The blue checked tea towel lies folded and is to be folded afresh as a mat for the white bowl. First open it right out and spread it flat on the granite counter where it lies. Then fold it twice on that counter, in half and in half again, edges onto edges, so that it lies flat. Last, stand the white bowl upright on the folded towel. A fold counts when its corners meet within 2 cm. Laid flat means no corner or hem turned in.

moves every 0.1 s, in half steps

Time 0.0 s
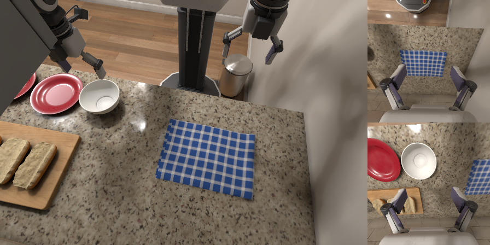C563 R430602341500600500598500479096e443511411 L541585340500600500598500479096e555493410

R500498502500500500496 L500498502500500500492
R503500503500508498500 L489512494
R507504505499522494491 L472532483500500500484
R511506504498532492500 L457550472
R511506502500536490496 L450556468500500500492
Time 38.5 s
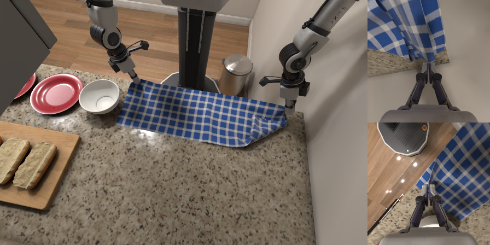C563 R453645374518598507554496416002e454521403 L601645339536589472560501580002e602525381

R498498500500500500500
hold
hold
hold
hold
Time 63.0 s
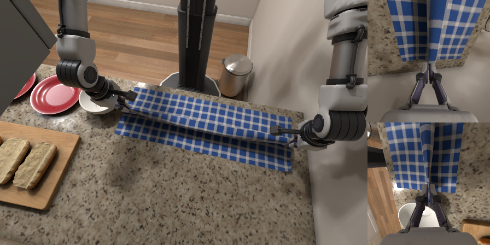C563 R450639333522596516481520404002e445539389 L591639302518597517519480596002e579545362

R487556460 L489554459
R491550465 L491550465
R493532479 L494532483
R497514495 L498514498
hold
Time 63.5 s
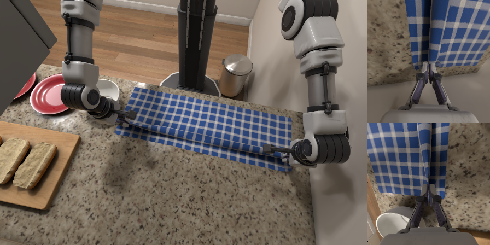C563 R448649325521597515481519404002e443555387 L590649293518597516519480596002e576569361

hold
hold
hold
R498500502
R498500500 L497496513
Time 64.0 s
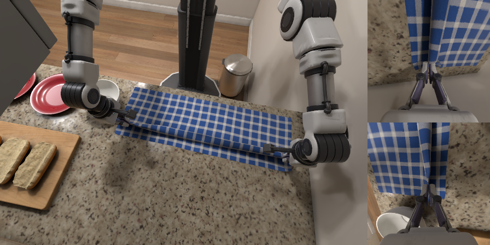C563 R448648326521597515481519403002e443555387 L590649294518597516519481596002e576570361

hold
hold
hold
hold
hold
hold
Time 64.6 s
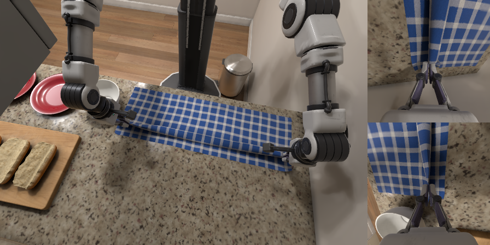C563 R448649325521597515481518403002e443556387 L589648294518597516519481596002e576568361

hold
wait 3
R499498504500500500534 L498496509500500500534
hold
hold
hold
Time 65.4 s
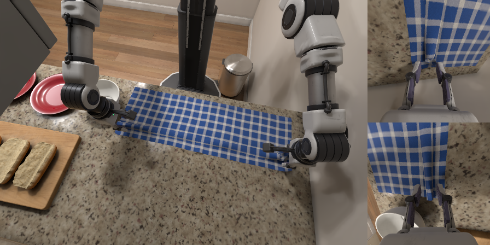C563 R448649325521597515481519404036e443556387 L589648294518597516519481596036e576568361

hold
hold
R499490504 L498492509
R496472501496502501500 L497486507498500500500
R494450501492500502500 L497478505496500501500
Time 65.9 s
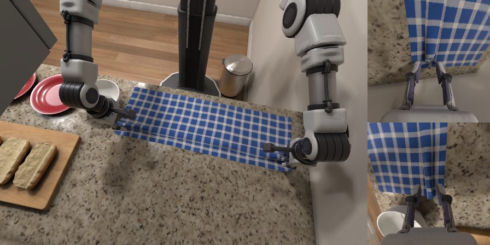C563 R448646325520597513481517403036e443555387 L589648294517597516519481596036e576567361

R489432506486494503500 L499474506
R481422518485488505500 L499472506496500499500
R471416527483478508500 L499476506
R462418533484472510500 L497478507496500501500
R457426536486466509500 L497482507496502501500
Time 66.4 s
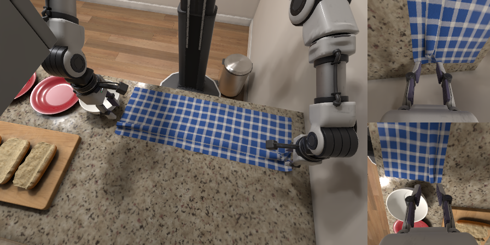C563 R442628329514599503495503400036e443531391 L589643294517598513520484597036e577560360

R455438538490466508500 L497484507496502501500
R455452538493466508500 L497484507496502501500
R457460538495468507500 L496484509497502503500
R457464540497468507500 L494484509497504503500
R457466540497468507500 L492486510497506503500
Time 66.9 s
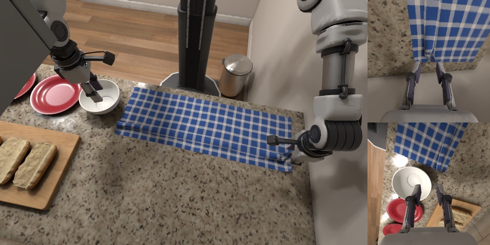C563 R432617338508600500522498402036e440515399 L588640294516598510522487597036e577552361

R456468542497468507500 L492486510497508503500
R456472544499468506500 L492486512497510503497
R457474546499466506500 L490488512497512503500
R455476546499466506500 L488488513497512503500
R453478549499466506500 L488490513497514503500
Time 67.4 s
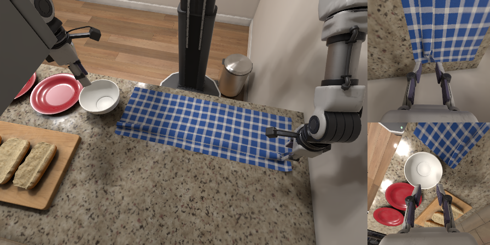C563 R422611347504600499547497412036e433505406 L586638296514599506531490595033e578544362

R453482549501466506500 L489490515497514503500
R454484551501464506500 L487492517499514504500
R454488553501464504500 L487492517497516505497
R452492555501464504500 L485494517497516505500
R458494550501470504500 L487494517497514503500
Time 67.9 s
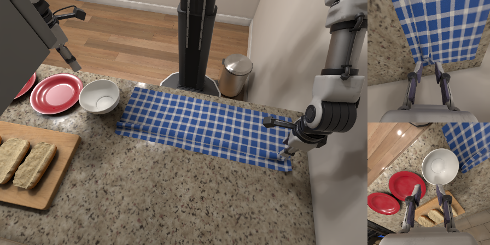C563 R411608359501600499571499429036e423499415 L583636299512599502543493590030e578537364

R474496530500482502500
L497496505500504500500
hold
hold
L501500504
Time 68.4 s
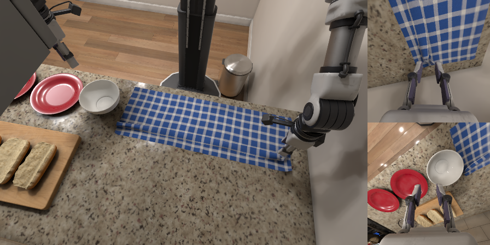C563 R409608361500600499574499433036e420498417 L583636300512599501546493589030e578536364

R499498504
hold
hold
hold
hold
hold
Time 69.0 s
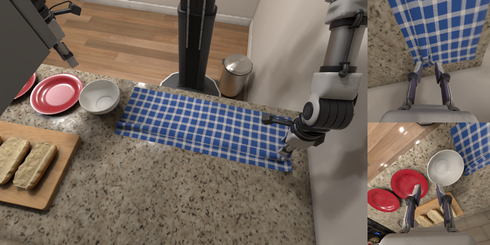C563 R409608361500600500574500433036e420498417 L583636300512599501546493589030e578535364

hold
L502498500
L503498497
hold
R500498502
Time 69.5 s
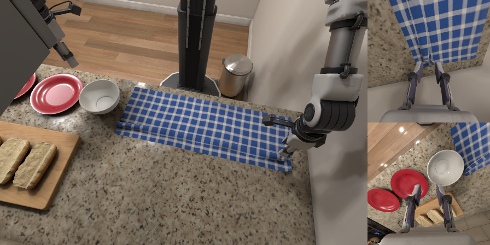C563 R409608361500600500574500433036e420498417 L583636299512599501546493589030e578536364

hold
hold
R534510487500494498483 L504498509501512504491
R567522469499488494472 L508502517502524508483
R589536458498484492500 L512506520502534510500
R591542456496482493488 L514512517500536508494
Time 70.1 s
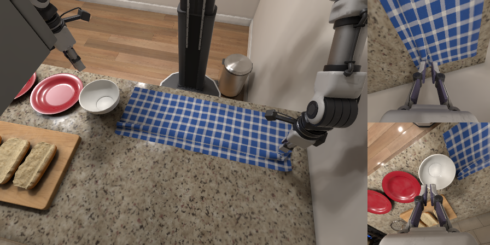C563 R418612357503600500578498438007e429500411 L584637301508600501557495582013e581535364

R583550460496482493500 L514514517501536506500
R578554461496482493500 L510514518501534506500
R574560462497484495500 L510516518501534506500
R572566462497482495500 L510518516501534504493
R570572463497482495500 L512520516500536502500
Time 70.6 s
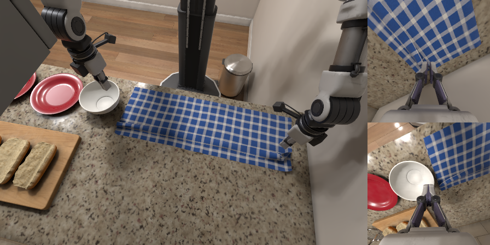C563 R437625347506600499586494449000e444512400 L587641305503600500578498563000e585535365

R566578463497482495500 L511522514500536502500
R551580469495484497500 L509528514500536502500
R534580476496486499500 L509532512500536500500
R517574484498490502500 L510536510500536500500
R508570490499492506500 L510538508500534500500
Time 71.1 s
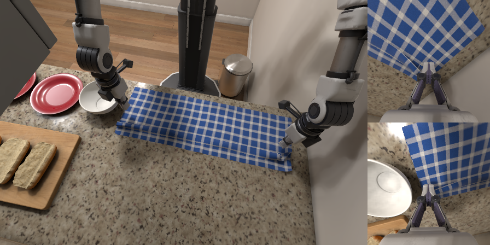C563 R448643339507600499592493460000e451529392 L590649307502600500593498537000e587539364

R504560489499496506500 L508534498498526500500
R499548488499498506500 L503524487496518501500
R496532482499498506500 L501512477
R491520479499500506500 L500502471496504499500
R490508471499500504500 L499496467495500497500
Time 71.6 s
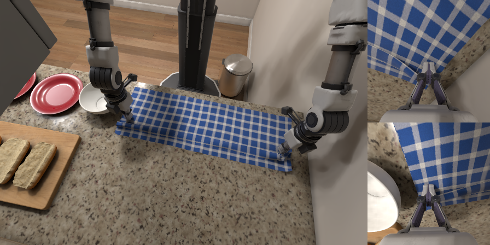C563 R448654335502600500593498463000e451540388 L591655303501600498597499524000e587546363

R487504470501500504500 L501496465
R488498464 L503498467497500497500
R488498464 L505498466496500499500
R488498464 L505496466496500499500
R489498466498500500500 L507496468494500499500
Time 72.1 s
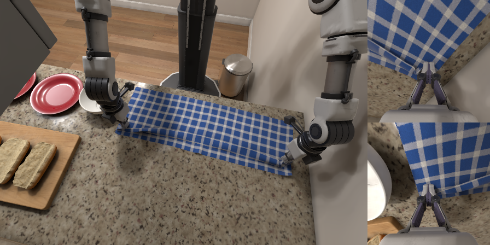C563 R446654326500600500593500463000e449548387 L593655294503600495597498524000e585554361

R489498466 L507496468493500497500
R489498468 L508496472
R493500479 L506496482496500499500
L503496493
hold
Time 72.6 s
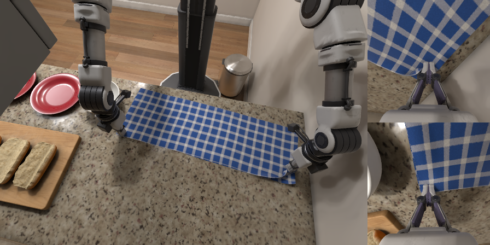C563 R444655319500600500593500463000e447556386 L594654287504600492597498524000e584561361

R499496506
hold
hold
hold
hold
L497496507
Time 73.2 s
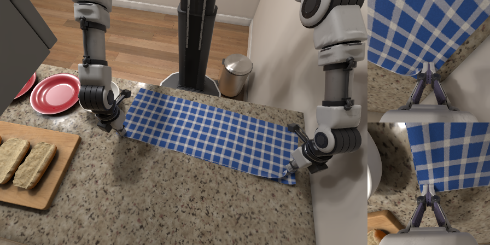C563 R444655320500600500593500463000e447556386 L594654287504600492597498524000e584561361

hold
hold
hold
R499502504 L496490509500510498500
R499506504 L494484511501520494500
L493482504498528492500
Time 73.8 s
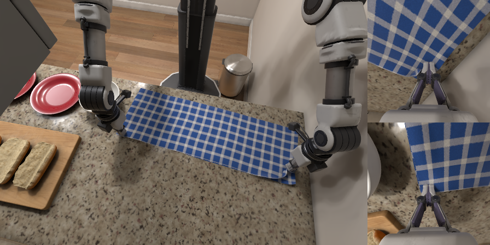C563 R444655319500600500593500463000e447556386 L594653288505600492598497518000e584558361

L494486491496530493500
L496494480495530495500
L498496474495526495500
L500498471495522495500
L502498473495518495500
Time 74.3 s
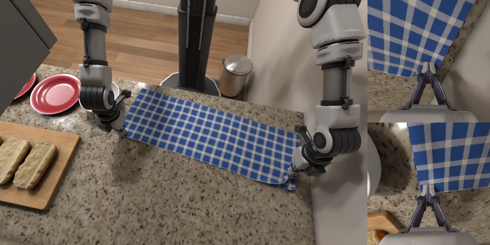C563 R444655320500600500593500463000e447557386 L593652283507599487600492496000e582562361

L507502474495514497500
L508502478496510499500
hold
L498498502498504498500
hold
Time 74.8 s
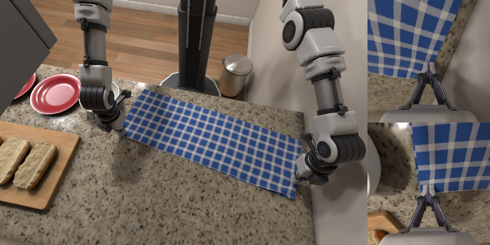C563 R444655319500600500593500463000e447557386 L595653277507599485599491488000e582579362

hold
hold
hold
hold
hold
L498496511500500500524
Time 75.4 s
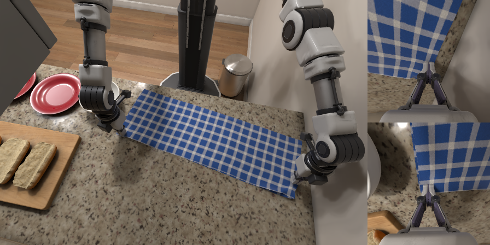C563 R444655319500600500593500463000e447557386 L595653277508598484599490488000e582579362

hold
hold
hold
L496492511
L497482515502500500500
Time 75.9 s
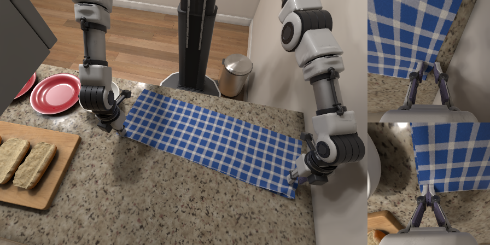C563 R444655319500600500593500463000e447557386 L595653277508598485599490488024e582580363

L495470524504502499500
L496472550510508498500
L496478579516512497500
L499490602520514496500
L503496610520514498500
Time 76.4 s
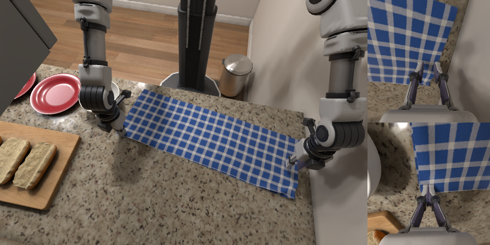C563 R444655319500600500593500463000e447557386 L595649291509599493597490479024e584553361

R499502504 L505504601516512501500
L506510585511510504500
L507518564507506505500
L507524550505504503500
L504524530502502502500
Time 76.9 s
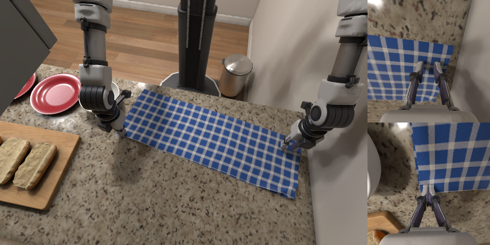C563 R444655319500600500593500463000e447557386 L596652307506600498596494472024e590541364

L501522516
L499512506
hold
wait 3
R497502505 L498500509
R495502505500498500500 L496502517500498500500
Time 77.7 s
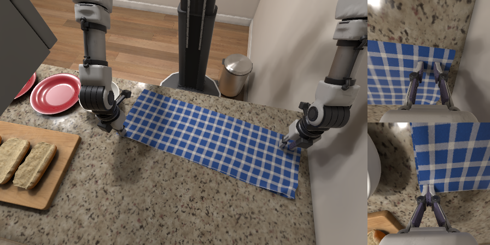C563 R444655319500600500593500463000e447557386 L596655308506600499596494472024e590543364

R491502506500494500500 L492502539500494500500
R487502507500490500500 L489500553500490500500
R487502507 L492500547
L495500526
hold
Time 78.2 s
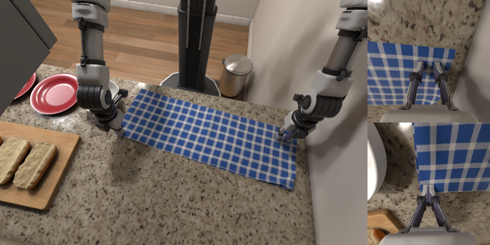C563 R442655320500600500594500467000e446557386 L595655316505600498597494477024e592538366

hold
R495502505500496500500 L494502522500496500500
R489502506500492500500 L490502541500492500500
R485502507500490500500 L487500554500490500500
R483502508500490500500 L487500556500490500500
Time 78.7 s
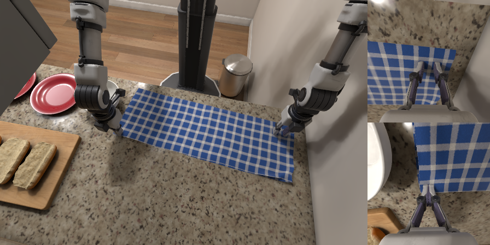C563 R441655320500600500596500471000e445556386 L593655322505600499598495481024e593534367

R485502507500492500500 L487500556500492500500
R485500507500492500500 L487500552500492500500
R489490506 L491494537
R493474508500498500512 L496488519502498498503
R494446511 L499480506
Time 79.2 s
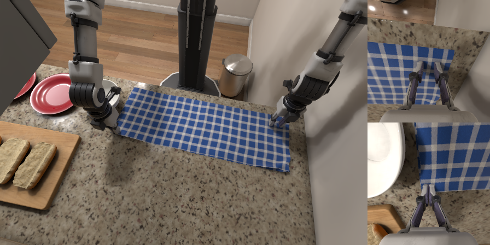C563 R438652321500600500597500475008e444554387 L591654330506600499599494485027e595530369

R492422520500504500522 L500476500500500500505
R486406530500506500500 L501470487
R480402539500508500504 L502466473500502502505
R471406547500506500500 L505466454500504502500
R462414553502506500503 L504468442500506502500
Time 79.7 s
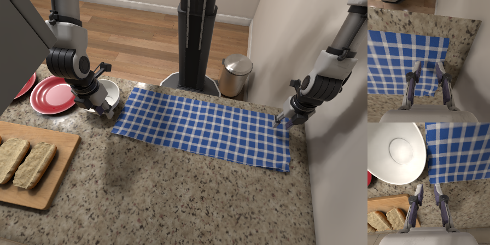C563 R434631328500600498596500471028e443531391 L592647324504600499599496484035e595527370

R455422559502506500500 L504478440
R452428561502508500500 L502484442500504502504
R449436566502510500503 L501492447
R448444571502510500505 L501492447500504502500
R444454575502512500500 L499494445
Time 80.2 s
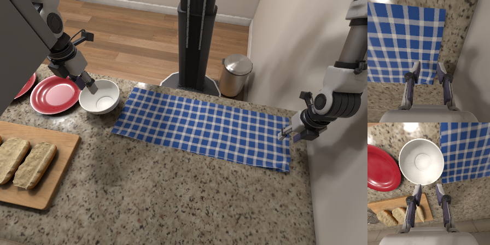C563 R423616343500600499593499464034e436511402 L593644309502600500598498481039e591533367

R443460578502514502500 L498494443498504502503
R438468581502516502500 L496496442498502502500
R439476578502514502500 L497498446499502504500
R457486556502510500500 L497498466
R480494529502504500503 L499498486
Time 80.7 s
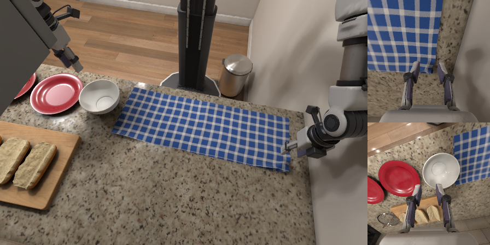C563 R411611358500600499589499455034e423500414 L592644298500600501598500479042e587544363

R496498509502502502500 L500498500
hold
hold
hold
hold
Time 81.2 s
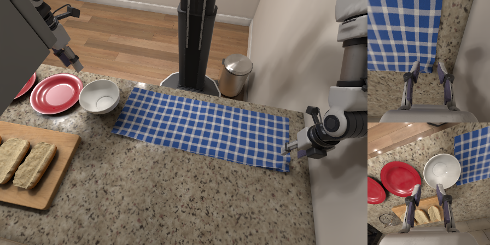C563 R411611359500600500589500455037e423500414 L592644297500600500598500479042e587544363

hold
hold
L504522491501502504496
L510546479502504510500
L508556482
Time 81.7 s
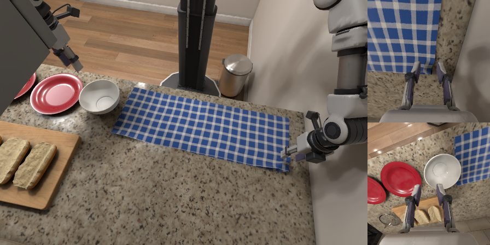C563 R411611359500600500589500455037e423500414 L593649295497600501597504478038e587551362

L505548493
L498532502
L497518507
L493506508498500502500
L489500506501500504489
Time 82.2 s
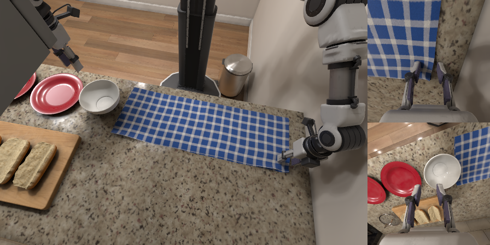C563 R411610359500600500589500455037e423500414 L593655294495600501597505477039e587560361

L487500507501500506500
L485500507501500506478
L485502507501500506500
L485502507501500506491
L488502509
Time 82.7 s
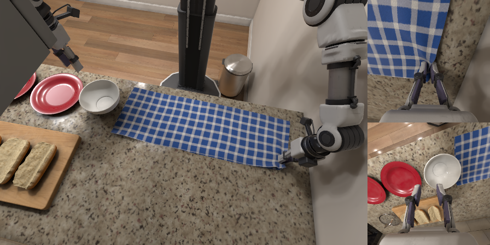C563 R411611359500600500589500455037e423500414 L590655295491600502597509477008e586560361

L491502508500500502497
hold
L497502505
hold
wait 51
L499492504500500498500
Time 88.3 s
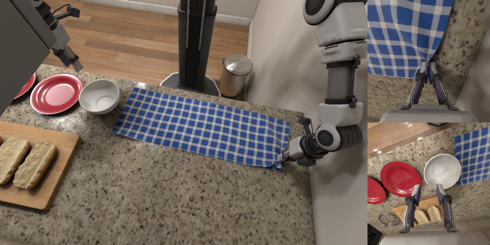C563 R411611359500600500589500455037e423500414 L589655295490599502597510477004e586560361

L497478505
L495464505499500496500
L493452508499500496500
L492442510499500496500
L490438510
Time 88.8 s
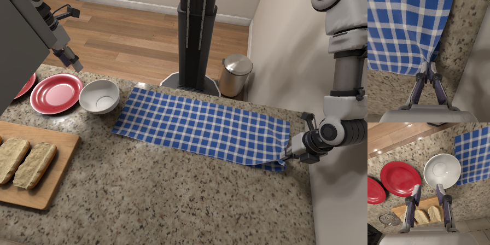C563 R411611359500600500589500455037e423500414 L588647296493600501597508477003e586550362

L493456508500500498500
L497478505
hold
hold
hold
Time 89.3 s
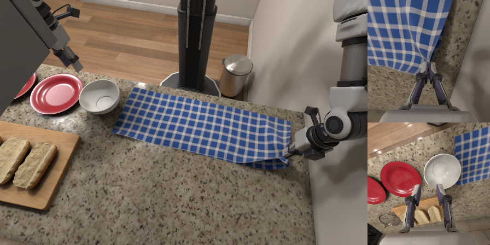C563 R411611359500600500589500455037e423500414 L587642296493600501597507477003e586545363

hold
hold
hold
hold
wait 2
L493464508500500502500
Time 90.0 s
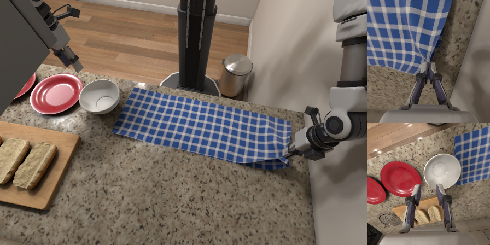C563 R411611359500600500589500455037e423500414 L587642296493600501597507477003e586545363

L486428509501500506500
L480402510502500508500
L478402513
L476404513501500504500
L472406512
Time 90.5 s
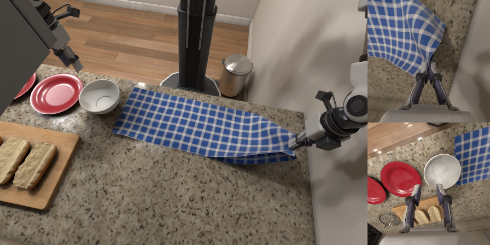C563 R411610359500600500589500455037e423500414 L583623298489599502597511477003e587530367

L468408513
L466410513
L462408512498500500500
L460410515
L458410515496500499500
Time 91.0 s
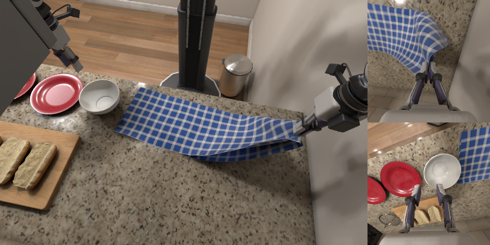C563 R411611359500600500589500455037e423500414 L575602300489599500597511477003e584515373

L458420515
L471446510
L485474507500500500500
hold
L502500502
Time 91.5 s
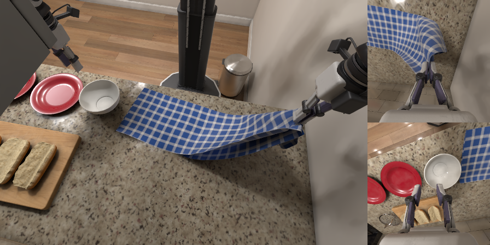C563 R411611359500600500589500455037e423500414 L569591302490599499597510477003e580508377

hold
hold
hold
hold
hold
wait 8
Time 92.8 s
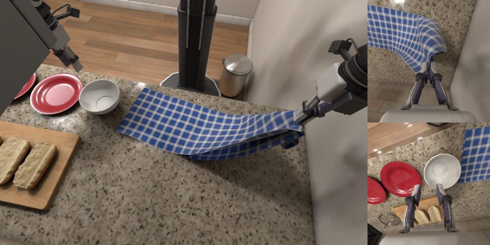C563 R411611359500600500589500455037e423500414 L569591302490599499597510477003e580509377

L462488506500502500500
L426476508500506500500
L398470510500508500500
L394474510500506500500
L392484511502506500500
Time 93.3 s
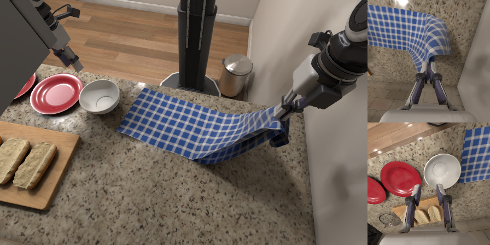C563 R411611359500600500589500455037e423500414 L554587302490600500596510474003e569507378

L396492510502506502500
L396498510503508503500
L396500512501508506500
L397498514501506506500
L397498518501506506500
